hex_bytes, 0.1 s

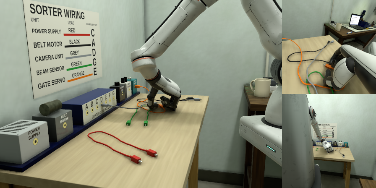R 76 304 1145, -17 91 38, 91 0 41, 8, tips 24 45 154, 25 88 156, 9 61 105, -14 57 94, -30 56 85. Base. Camera 303, -1 20 98, 100 3 0

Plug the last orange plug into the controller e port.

8038097F97F37867FAF09800800800800800800800800800800800800800800800800800800
